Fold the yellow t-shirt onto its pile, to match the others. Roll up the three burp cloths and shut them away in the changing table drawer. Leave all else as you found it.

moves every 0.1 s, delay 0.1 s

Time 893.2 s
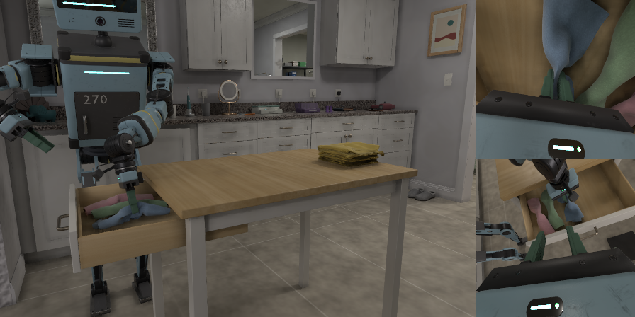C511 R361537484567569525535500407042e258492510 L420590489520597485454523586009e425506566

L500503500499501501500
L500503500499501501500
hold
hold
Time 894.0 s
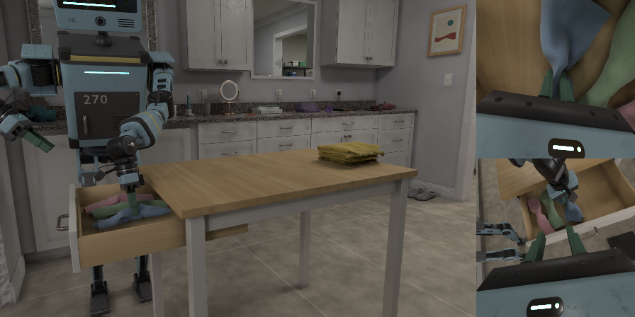C511 R361537484567569525535500406042e258492510 L419591489517597484454522586020e425506567

L501498500501500500513
L500497500
L500496500500500500507
L501496501e506494499
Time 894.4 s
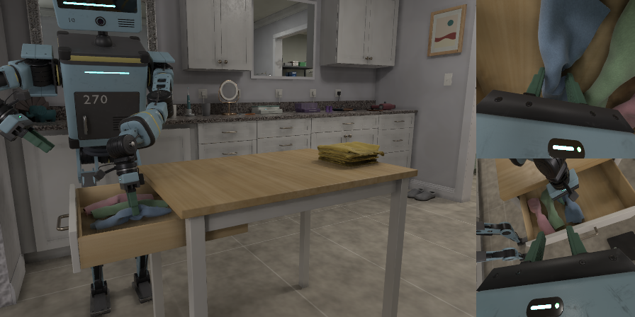C511 R361537484567569525535500406042e258492510 L419590489517597485454521586045e426506567

L500495501500500500507e505493498
L499493501e506495499
L499494501e508497500
L499491501e508495499
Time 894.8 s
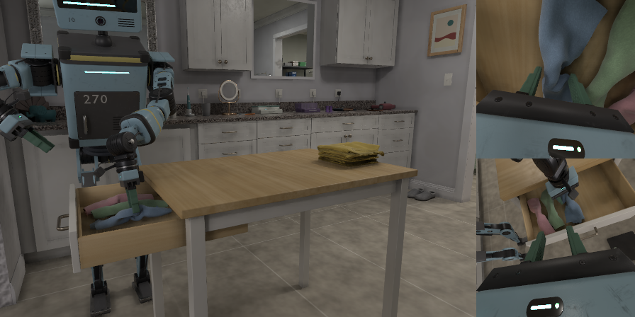C511 R361537484567569525535500407042e258492510 L419588489517597485454521586054e429503566

L499490502e508494499
L499487501501500500500e507492499
L499488502502499499503
L498485502
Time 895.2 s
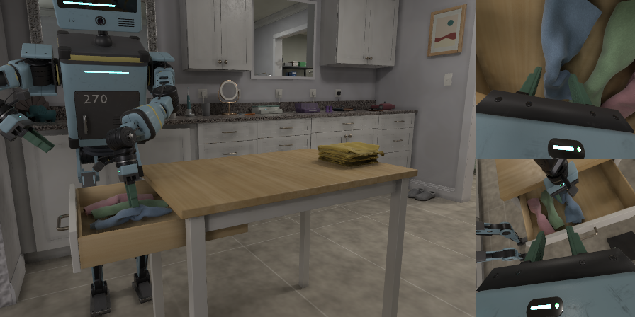C511 R361537484567569525535500407042e259492510 L419583490517597486454521586054e432500566

L498484502501500499503
L499484502
L499483502502500499500
L499482503502499499500
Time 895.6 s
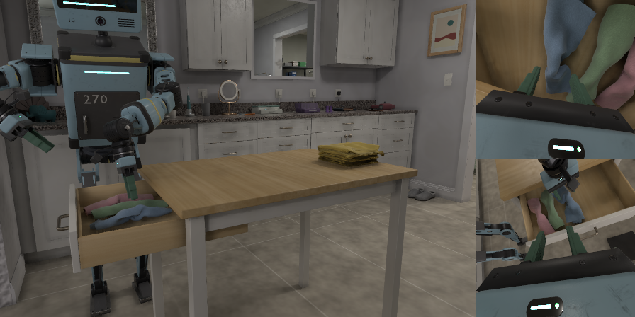C511 R361537484567569525535500407042e258492510 L418576491519597487454520587058e435496565

L498481503502499499500
L500480504502500499500
L501479504502500499503
L502477504503499498500e505483498
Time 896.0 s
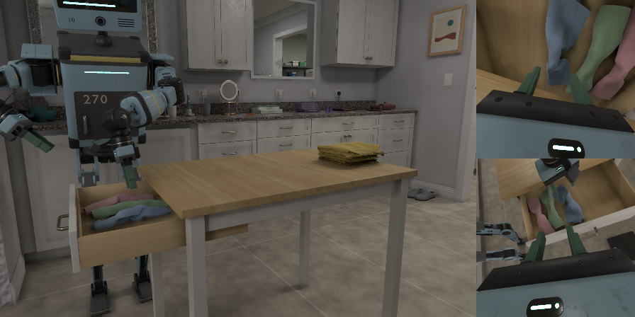C511 R361537484567569525535500407042e258492510 L418568492520597490454518587058e438491565

L501476505503499498497
L501476505503500498500
L502478505503500498500
L501480505
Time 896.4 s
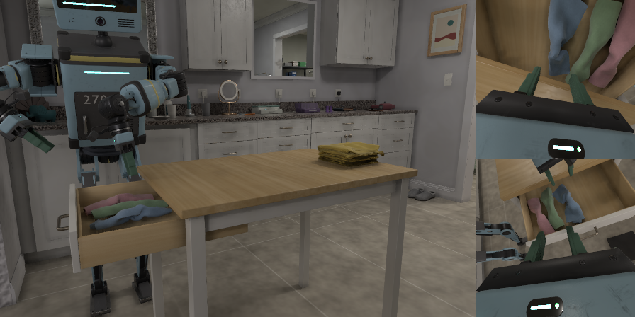C511 R361537484567569525535500407042e258492510 L419557495523597494454516587057e440485564

L501483504502499499500
L501486503502499499500
L500489502502500499503
L500494502
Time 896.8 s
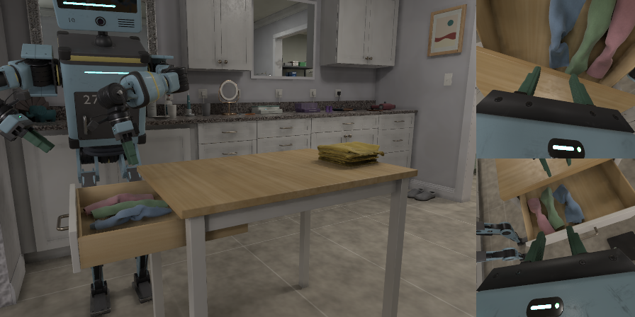C511 R361537484567569525535500407042e258492510 L419550496525597497453515587057e441481564

hold
L501500500500500500496
hold
hold
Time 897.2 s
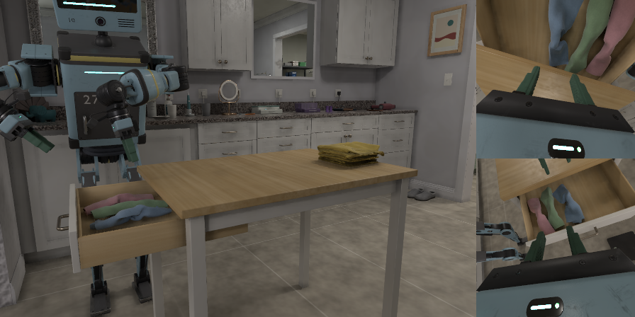C511 R361537484567569525535500406042e258492510 L419549496525597498454514587056e441481564

hold
hold
R501500499 L504498504500500502500
R502500499499500501504 L509495508499500504505
R503500500499500502500 L513492511499500506500
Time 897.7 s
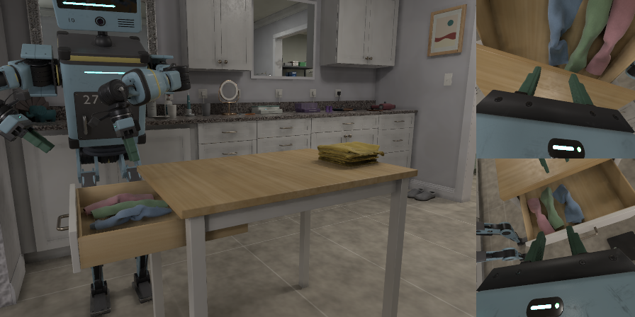C511 R361537484567570525535499406046e259492510 L421548498522597497453513587060e446481566

R503500501499500502497 L514490513499500507500e529492515
R503500500 L516488515499501507500
R504500499500499501500 L517488516499501507500
R504501499500499502500 L518489517499500507500
